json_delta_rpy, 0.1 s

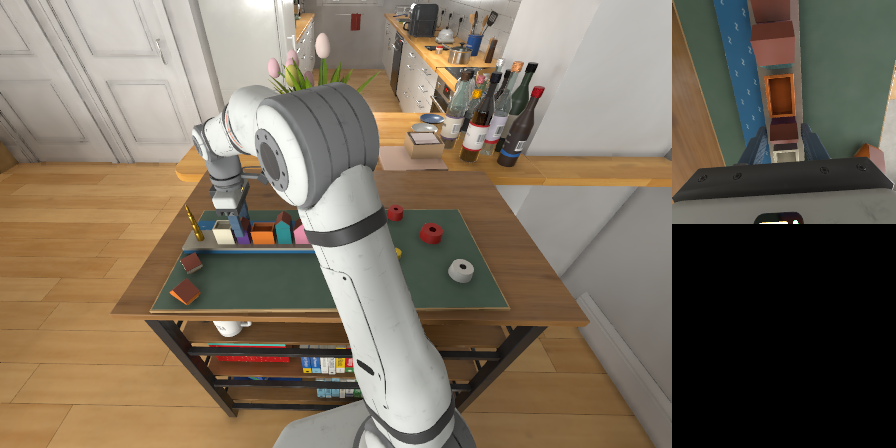R 573 218 80, 0 -1 -100, -97 26 0, 47. Base. Head -15 42. Camera 5 128 553, 72 -19 -67, -26 -97 0

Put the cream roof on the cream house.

{"arm": {"position": {"x": 0.1, "y": 0.0, "z": 2.1}}}
